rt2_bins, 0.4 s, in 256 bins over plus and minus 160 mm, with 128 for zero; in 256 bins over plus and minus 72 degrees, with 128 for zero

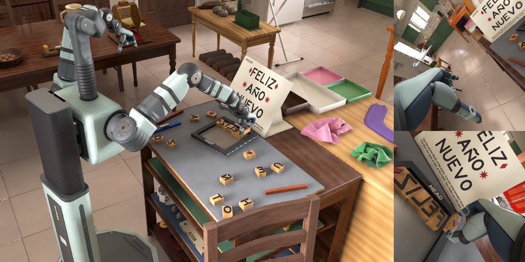R 647 -278 71, 0 -1 -100, 100 -1 0, 24, tips 12 14 104, 13 64 105, 5 38 53, -9 36 47. L 467 312 332, 0 0 -100, -100 0 0, 60, tips 13 11 103, 13 -88 104, 5 -37 62, -8 -34 55. Base. Camera -630 -1229 1108, 59 58 -55, 70 -71 0

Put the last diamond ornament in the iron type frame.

0 128 131 117 118 127 128 229 128 128 128 128 128 128 128 128 128 128 128 128 128 129 128 128 128 128 64 128 128 128 128 128 128 128 128 128 128 128 128 128 128 128
